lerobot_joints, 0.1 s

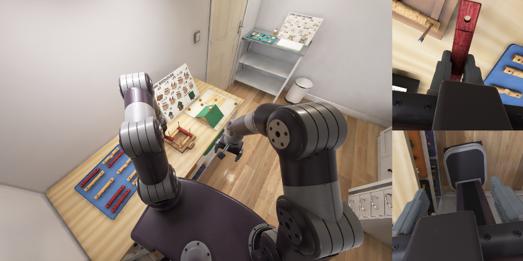R joints -38 24 16 109 0 31 38, 349 34 251, 0 0 -100, 0 -100 0, 94. L joints 41 30 37 90 -1 23 -123, 343 439 153, -1 0 -100, -99 -12 1, 21. Torso joints 874. Base. Head 26 55. Camera 7 35 889, 52 25 -82, 44 -90 0
{"right_j1.pos": -37.6, "right_j2.pos": 24.2, "right_j3.pos": 16.5, "right_j4.pos": 108.6, "right_j5.pos": -0.1, "right_j6.pos": 30.7, "right_j7.pos": 37.7, "right_grip.pos": 100, "left_j1.pos": 41.1, "left_j2.pos": 30.0, "left_j3.pos": 37.4, "left_j4.pos": 89.8, "left_j5.pos": -1.1, "left_j6.pos": 22.8, "left_j7.pos": -123.4, "left_grip.pos": 22, "t1.pos": 873.9, "forward.pos": 0.0, "left.pos": 0.0, "turn_left.pos": 0.0, "pan.pos": 26.3, "tilt.pos": 54.7}

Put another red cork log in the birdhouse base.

{"right_j1.pos": -37.6, "right_j2.pos": 24.2, "right_j3.pos": 16.5, "right_j4.pos": 108.6, "right_j5.pos": 0.0, "right_j6.pos": 30.7, "right_j7.pos": 37.6, "right_grip.pos": 100, "left_j1.pos": 34.8, "left_j2.pos": 31.1, "left_j3.pos": 36.5, "left_j4.pos": 88.2, "left_j5.pos": 0.4, "left_j6.pos": 23.9, "left_j7.pos": -129.7, "left_grip.pos": 19, "t1.pos": 873.9, "forward.pos": 0.0, "left.pos": -0.1, "turn_left.pos": 0.0, "pan.pos": 26.3, "tilt.pos": 54.7}
